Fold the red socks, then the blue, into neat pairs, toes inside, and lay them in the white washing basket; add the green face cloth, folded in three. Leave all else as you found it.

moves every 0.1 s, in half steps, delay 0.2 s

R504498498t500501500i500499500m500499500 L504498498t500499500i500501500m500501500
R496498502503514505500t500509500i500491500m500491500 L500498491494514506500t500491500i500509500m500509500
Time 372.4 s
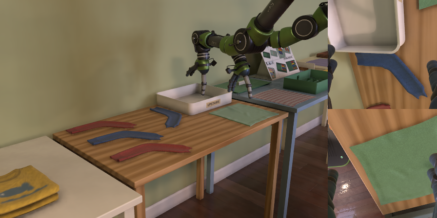C518 R592604654500600500454500589126t500425646i512574647m488574647e653525621 L539597672478588542541548422126t500575645i512426647m488426647e585534586

R486498508507536512500t500512500i500488500m500488500 L497498481482538512500t500488500i500512500m500512500
R488496504507558512500t500511499i500489499m500489499 L493498470471560518500t500489500i500511500m500511500
R503492494501568506500t500510499i500490499m500490499 L493498465466572521500t500489500i500511500m500511500
R519488481495572498500t500511500i500489500m500489500 L493500461466576521500t500489500i500511500m500511500
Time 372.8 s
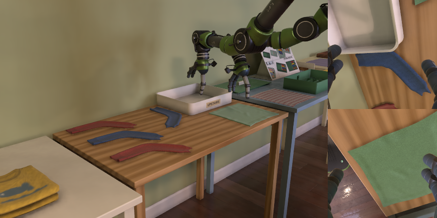C518 R590604655496600503468496595108t500437646i512562647m488562647e656528620 L539597670480590539525543413109t500564646i512438647m488438647e585533586

R527486474492574493500t500512500i500488500m500488500 L493500461467576518500t500489500i500511500m500511500
R525486475492574493500t500512500i500488500m500488500 L492502459467578515500t500489500i500511500m500511500
R518486479495574496500t500512500i500488500m500488500 L491500462466580514500t500489500i500511500m500511500
R514488483497574499500t500512500i500488500m500488500 L491502462468580513500t500489500i500511500m500511500
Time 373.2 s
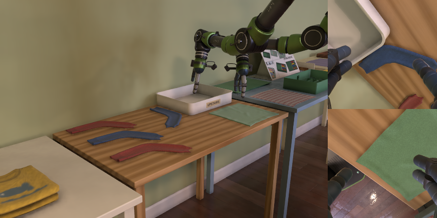C518 R593603652499600501509499600080t500451645i512548647m488548647e664537616 L537597664486594529481527405082t500550646i512451647m488451647e586534586

R510490485498574501500t500512500i500488500m500488500 L491502462470582512500t500489500i500511500m500511500
R509490486498572501500t500512500i500488500m500488500 L490502460472582508500t500489500i500512500m500512500
R509490486500572500500t500512500i500488500m500488500 L491500462473582505500t500488500i500512500m500512500
R507490487500572500500t500512500i500488500m500488500 L490502460474582503500t500488500i500512500m500512500
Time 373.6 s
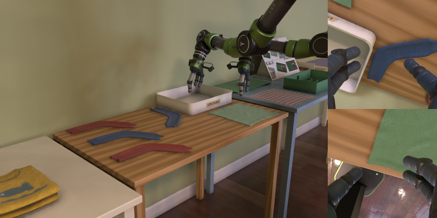C518 R595601650500600500548500588051t500465646i512534647m488534647e672543612 L535598658491598518439509421055t500537646i512464647m488464647e588537583

R507490487501574502500t500504499i500497499m500497499 L490502460475584500500t500498499i500502499m500502499
R507490487501574502500t500512497i500491498m500491498 L490502460477584499500t500491497i500507498m500507498
R509490486501574502500t500503500i500498500m500498500 L491500462478584496500t500495500i500505500m500505500
R508492489500558500500t500511497i500491498m500491498 L493500470485568497500t500496501i500504501m500504501
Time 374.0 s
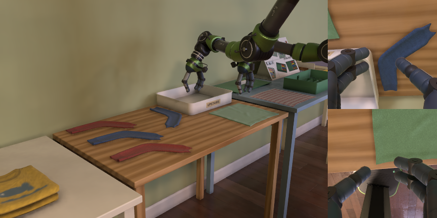C518 R595600648500600500579500561031t500476645i512524646m488524646e678548606 L533599652497600507410500456037t500527645i512473646m488473646e590541578

R505494493500536500500t500498501i500500501m500500501 L496500480490542499500t500501501i500500501m500500501
Rt500505499i500496499m500496499 Lt500489497i500509498m500509498
Rt500495502i500502501m500502501 Lt500498499i500502499m500502499
Ri500502501m500502501 Lt500493498i500506498m500506498
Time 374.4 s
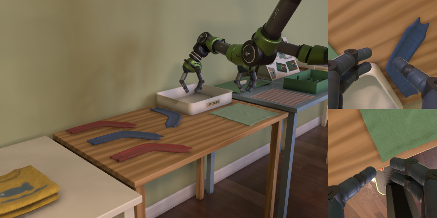C518 R596599646500600500592500539021t500482644i512519646m488519646e682551602 L532599648500600500401500485026t500522645i512478646m488478646e591544574

Lt500504502i500497501m500497501
hold
Li500497501m500497501
R505498497 L504496498t500502500
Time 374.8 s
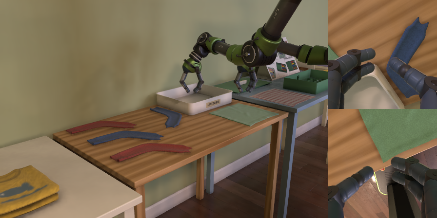C518 R596599647500600500592500538026t500478645i512521646m488521646e682551602 L532599648499600500401499485023t500520645i512480646m488480646e591544574

R505498497 L505496497
hold
R504498498
hold
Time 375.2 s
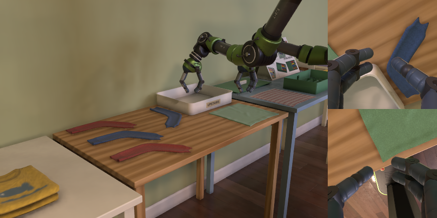C518 R596599646500600500592500538026t500478645i512521646m488521646e682551602 L533599648499600500401499485026t500522645i512479646m488479646e591544573

hold
B501501501
B506506503
B512512505
B519519508
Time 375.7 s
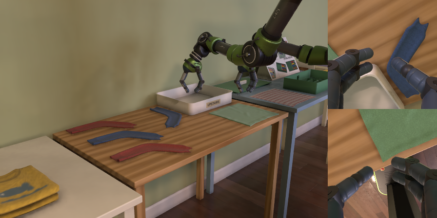C518 R596598646500600500592500539026t500478645i512521646m488521646e681551602 L532598647499600500401499485026t500522645i512479646m488479646e590544573

B524526511
L493502499 B530532514
B535537516
B540542518
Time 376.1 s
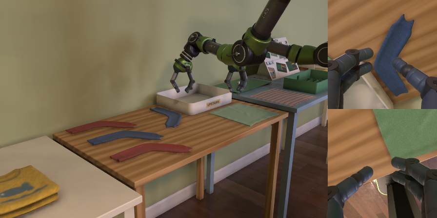C518 R582598648500600500591500541026t500478645i512521646m488521646e671551605 L518598647499600500402499482026t500522645i512479646m488479646e580544575

B543546520
B546549521
B548551522
B549552523
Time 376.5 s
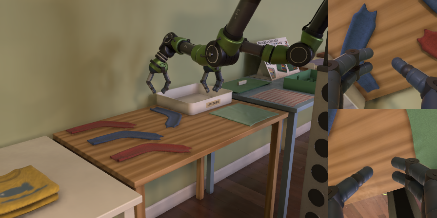C518 R548599649500600500588500547026t500478645i512521646m488521646e637551613 L484599645499600500403499476026t500522645i512479646m488479646e548544576

B549553524
B549553523
B548552522
B546549522
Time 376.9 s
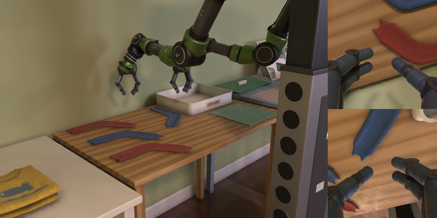C518 R511599648500600500585500552026t500478645i512521646m488521646e603551618 L448599639499600500405499470026t500522645i512479646m488479646e517544575

B544546521
L504496500500500500500 B540542519
B536538516
B531533514
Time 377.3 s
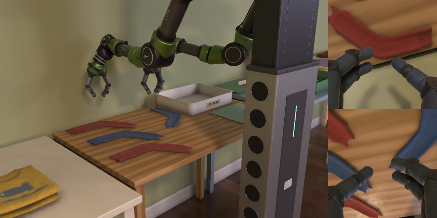C518 R478599645501600500582500558026t500478645i512521646m488521646e572551620 L415599633500600500407500464026t500522645i512479646m488479646e489544573

B526527512
L506496499 B520520509
B513514506
B507507503
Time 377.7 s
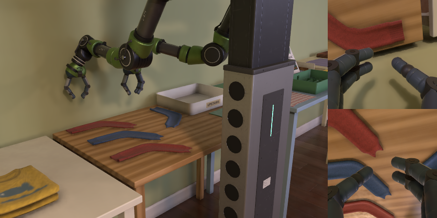C518 R459599643501600500580499560026t500478645i512521646m488521646e554551621 L396599628500600500408500461026t500522645i512479646m488479646e472544571

hold
hold
hold
hold
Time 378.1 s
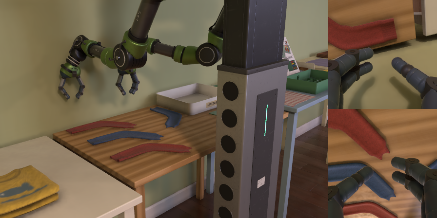C518 R456598642500600500579500561026t500478645i512521646m488521646e551551621 L394598627500600500408500460026t500522645i512479646m488479646e470544570

hold
R500502500 L500502500
R502510499e498510501 L502510499e499510503
R504526500e498528501 L504526500e499528503
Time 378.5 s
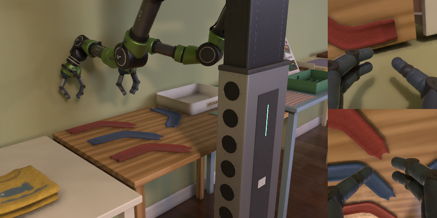C518 R456599642500600500579500561026t500478645i512521646m488521646e550551621 L394599627500600500408500460026t500522645i512479646m488479646e469544571

R504544500e498544501 L504544500e499544503
R504556500e498554501 L504554498e497552504
R502556499e496554502 L502554499e497554504
R502544499e496548502 L502542499e497546504
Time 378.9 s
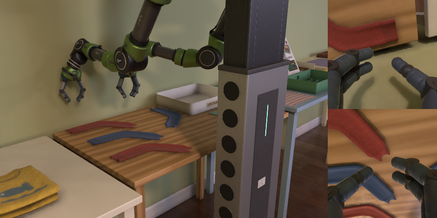C518 R456605642500600500579500561026t500478645i512521646m488521646e551557621 L394605627500600500408500460026t500522645i512479646m488479646e469550570

R502526499 L502524499
hold
hold
hold
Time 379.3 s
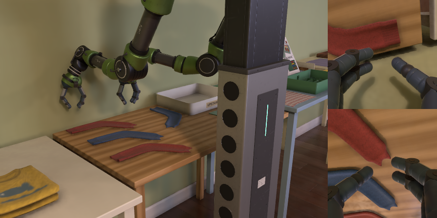C518 R456610642500600500579500561026t500478645i512521646m488521646e551563621 L394610627500600500408500460026t500522645i512479646m488479646e469556570

hold
hold
R501502497 L502502499
R499520494 L499520494
R495540491500498500500 L498542488500498500500
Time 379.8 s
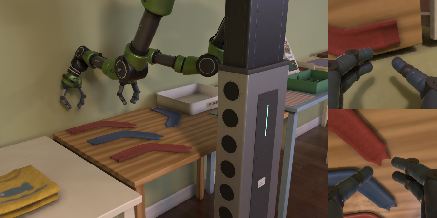C518 R456611642500600500579500561026t500478645i512521646m488521646e551563621 L394611627500600500408500460026t500522645i512479646m488479646e469556570

R493558488 L495558482
R492564489 L494566480
R492568486501498502500 L494566480500498500500
R492566486 L494566480500496500500
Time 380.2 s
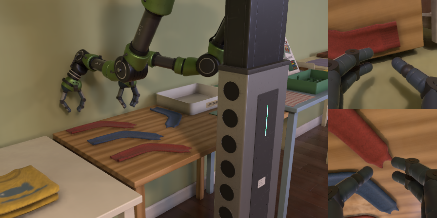C518 R455617641501600500579500561026t500478645i512521646m488521646e550563621 L394617625500600500409500460026t500522645i512479646m488479646e469556570

R495564487501498502500 L495562482
R495558491 L496558484
R498552492500498500500 L499550489
R500542496 L501544493
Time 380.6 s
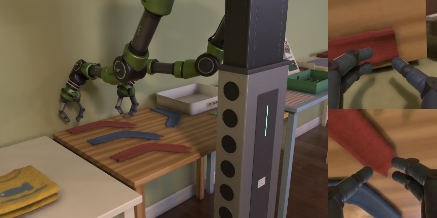C518 R454628639500600500578500562026t500478645i512521646m488521646e548562621 L392628623500600499409500458026t500522645i512479646m488479646e468556570

R501536497 L503538496
R502532499 L503532496
R502522499 L504520498
hold
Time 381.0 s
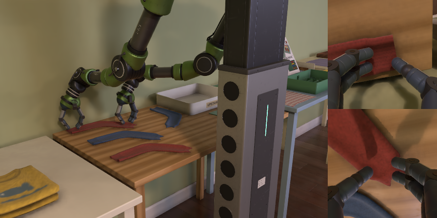C518 R453635638501600500578499563026t500478645i512521646m488521646e547562621 L392635622500600500409500458026t500522645i512479646m488479646e467555570

L504504498
hold
hold
R502504499t500504500i500496500m500496500 L503504501t500497500i500503500m500503500
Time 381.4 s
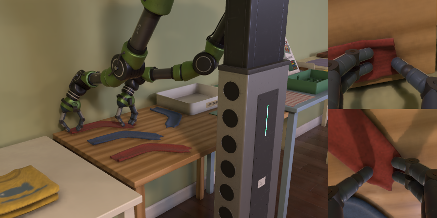C518 R453637638500600500578500563026t500478645i512521646m488521646e546561621 L392637621500600500409500458026t500522645i512479646m488479646e466554571

R500506500m500495500 L505506502t500496500i500504500m500504500
Rt500504500i500496500 Li500504500
R500506500t500505500i500496500m500496500 L507506501t500496500i500504500m500504500
Ri500496500m500496500 L508506502t500497501i500504501m500504501
R500506500t500504500 Lt500497501i500504501
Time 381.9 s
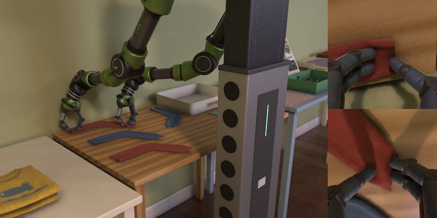C518 R453637638500600500578500563018t500482645i512517646m488517646e546561622 L392637622500600500409500458019t500518645i512482646m488482646e466554571

Rt500504501i500497501m500496501 L508506502t500496500i500505500m500504500
R500504500t500504501i500497501 Lt500495500i500505500m500505500
R500506500t500505500i500496500m500496500 L508506502i500505500m500505500
R500506500t500506500i500495500m500495500 Lt500496500i500505500m500505500
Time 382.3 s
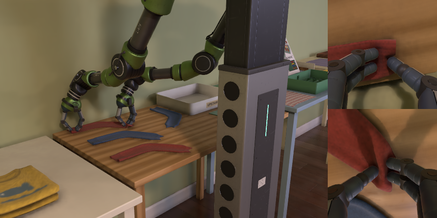C518 R452637639500600500578500563009t500487646i512513646m488512646e545561622 L393637622500600500409500458010t500514645i512487647m488486647e466554571

R500506500t500506500m500495500 L508506502t500496500i500505500m500505500
R500506500t500505500i500496500m500496500 Lt500496500i500505500m500505500
Rt500500499i500495500m500495500 L505506502t500496501i500505500m500505500
R503502501t500500499m500494500 L504502500t500496501i500505500m500505500
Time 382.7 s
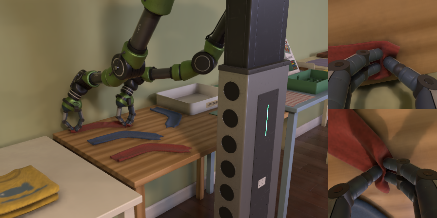C518 R452637639500600500578500563000t500492646i512510647m488509647e545560622 L393637623500600500409500458000t500509645i512493647m488492646e466554572

R503480501i500494499m500499499 L504478500t500501500i500506500m500505500
R502450499i500494499 L504452500t500498499i500503499m500502499
R502424499i500494499 L504426498t500487494i500510495m500509495
R504410498i500498499m500498499 L504410498t500478489i500516491m500515492
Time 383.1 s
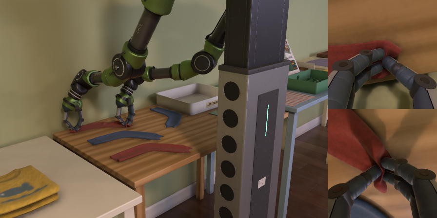C518 R452636639500600500578500563000t500490646i512506647m488507647e545561622 L393636623500600500409500458000t500509646i512496648m488495648e467555571

R505408497t500512495i500492496m500491497 L505406497t500473484i500521488m500521489
R504412500t500520489i500485492m500484493 L504412498
R503438501t500526485i500480489m500480490 L502438499m500520489
R501466502 L502466499
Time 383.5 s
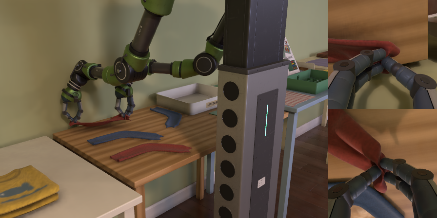C518 R452622639500600500578500563000t500491646i512506647m488507646e547562621 L394622623500600500409500458000t500507645i512497647m488496647e470557568

R502488499
hold
hold
hold
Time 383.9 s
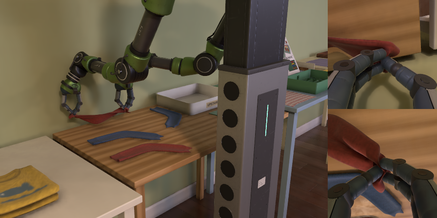C518 R452616639500600500578500563000t500492645i512505647m488506646e547562621 L393616623500600500409500458000t500506645i512497647m488496647e470557568

hold
hold
hold
hold
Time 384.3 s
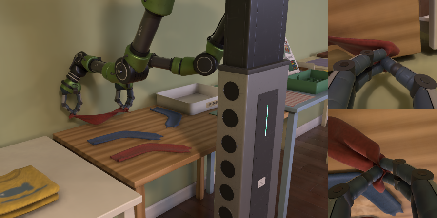C518 R452616639500600500578500563000t500492645i512505647m488506646e547562621 L394616623500600500409500458000t500506645i512497647m488496647e470557568

R534496470 L533496469
R565494440 L566492437500498500500
R593492411500498500500 L594492409
R605490403 L604490399
R605492400 L606492398500498500500
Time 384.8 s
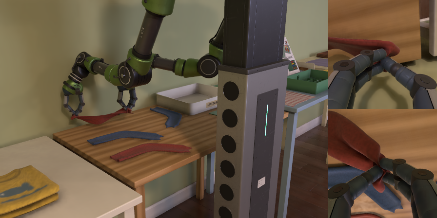C518 R457616634500600500578500563000t500492645i512505647m488506646e551564619 L399616618500600500409500458000t500506645i512497647m488496647e474560564

R603498404500498500500 L604496399
R601500405 L602500402
R601500405 L601500400
R603500404 L603500399500498500500
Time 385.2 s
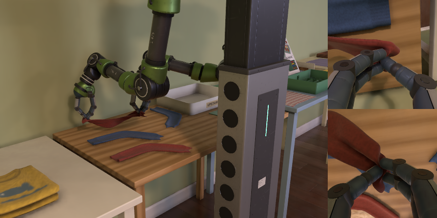C518 R474615617500600501577500564000t500492645i512505647m488506646e569569611 L416615601500600500410500457000t500506645i512497647m488496647e489568548

R605500403497498499500 L604498399
R605502403 L604502399
R605506403 L602506398499498498500t500476486
R600512408500498500500 L596512401
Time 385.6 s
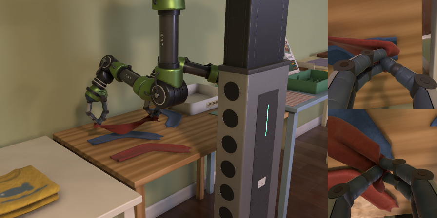C518 R490615602500600501577500564000t500492645i512505647m488506646e587570608 L432615585499600501410500456000t500506645i512497647m488496647e505570532

R595520410 L589518404
R577532420 L573532413
R558546430 L554546423
R539558441 L537558437
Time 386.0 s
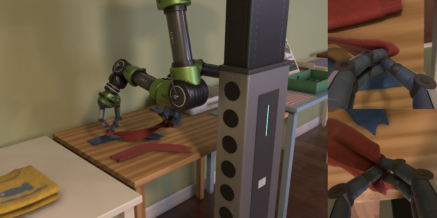C518 R507618585500600501576500565000t500492645i512505647m488506646e605568612 L449618567500600500411500455000t500506645i512497647m488496647e523566512

R524564448 L523564447
R518564457 L517564455
R513560461 L513560461
R512554467 L512554467
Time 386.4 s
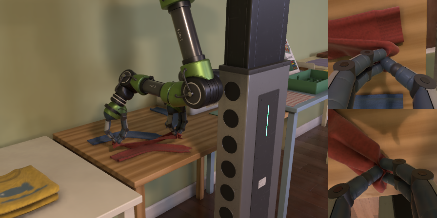C518 R512628576500600501576499565000t500492645i512505647m488506646e607568616 L454628557500600500411500455000t500506645i512497647m488496647e532562507

R510548472 L510546472
R508532482 L506532481
R504516491
hold
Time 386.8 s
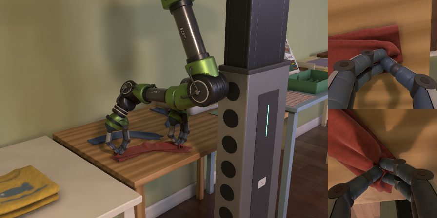C518 R514635571500600501576500565000t500492645i512505647m488506646e606568617 L455635553501600500411501455000t500506645i512497647m488496647e535561507

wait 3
R500502500
R498502501
hold
hold
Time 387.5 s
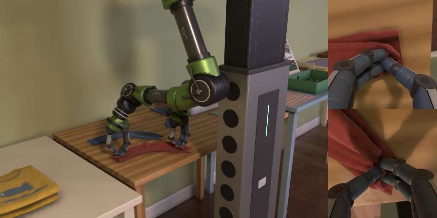C518 R514636571500600500576500565000t500492645i512505647m488506646e605568617 L455636552500600500411500455000t500506645i512497647m488496647e536561507

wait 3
R502500499t500524486i500481490 L498500496i500519489
R505500497t500515491i500489493m500490494 L494500494496500497500t500485491i500511493m500511493
R508498498t500499497i500504498m500504498 L491498491495500496500t500502498i500495498m500496498
R508492498t500487500i500515500m500514500 L491492491494500494500t500515501i500487500m500487500
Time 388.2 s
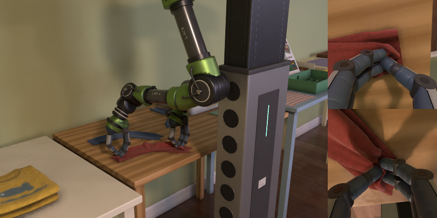C518 R514636571500600500576500565000t500492645i512505646m488506646e605568617 L455636552501600500411500455000t500506645i512497647m488495647e536561507

R506476499t500485501i500516501m500516501 L493476495492500493500t500518502i500484501m500483501
R505458502t500486502i500513501m500513502 L495458498488500491500t500515502i500485501m500486501
R505442513t500495501i500506501m500506501 L503444505487504489500t500506500i500492500m500493500
R507432530i500502500m500501500 L514438513489510488500t500501500i500497500m500498500
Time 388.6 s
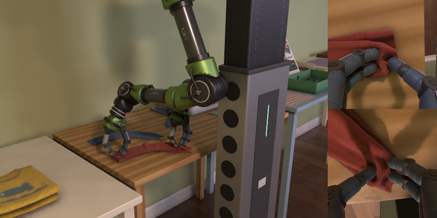C518 R515633570500600500576500565025t500478645i512520646m488520646e606568618 L454633551504600495411502455023t500522646i512482646m488480647e534562510

R509430563500502500500t500501500 L531442529496520493500
R513434593500504500500 L549448540502530499500
R518438618500506500500 L562458548506540503500
R520442630500508500500 L570462553509544504500
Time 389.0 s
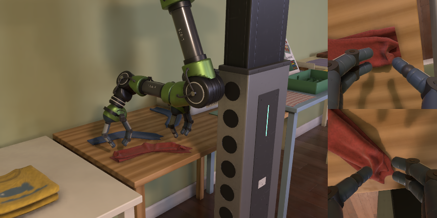C518 R516623579500600500577500564027t500477645i512522646m488521646e612566617 L458624554508599491407504463027t500523645i512479646m488478647e532562506

R520442635500508500500 L571466557510546506500
R519444637502508499500 L572466559511546508500
R518444640502506499500 L572468559511546508500
R518444640502506499500 L571468560511546508500
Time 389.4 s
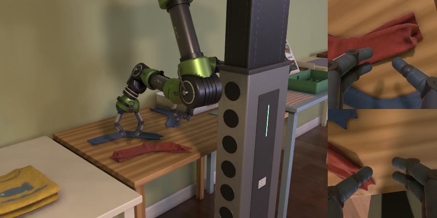C518 R520613600500600499579501561027t500477645i512522646m488521646e619564606 L469618563502600494401501488027t500523645i512479646m488478647e525558492

R519444642502506499500 L571468560509546509500
R517446634502506499500 L569470556508544507500
R515460599 L550476541506532506500
L528488523
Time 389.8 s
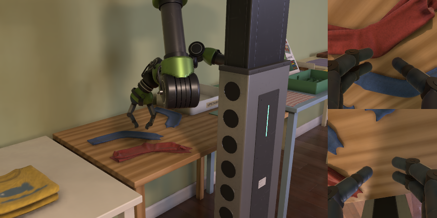C518 R522604622499600499581501558027t500477645i512522646m488521646e612565594 L480613573496600499401496514027t500523645i512479646m488478647e508557485

hold
R501498506
hold
hold
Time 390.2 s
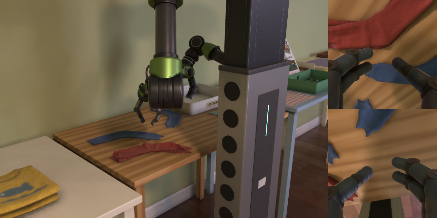C518 R524601629500600499582501557027t500477645i512522646m488521646e607567593 L483611576494600501402494521027t500523645i512479646m488478647e503557486

hold
hold
L498500501500502500500
L498502501
hold
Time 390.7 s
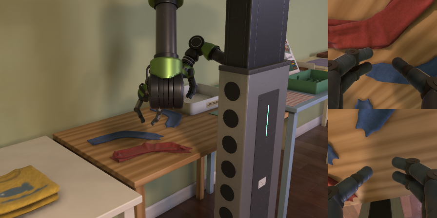C518 R523601629500600500582500557027t500477645i512522646m488521646e607567593 L483611576495600501402495521027t500523645i512479646m488478647e503557485

hold
L500500500
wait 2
B497498500
B489491502
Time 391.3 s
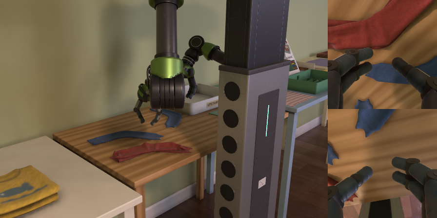C518 R523601629500600500582500557027t500477645i512522646m488521646e607567593 L483612576495600501403495522027t500523645i512479646m488478647e503557485

L502498499 B477482503
B465473505
B457467506
B454464507
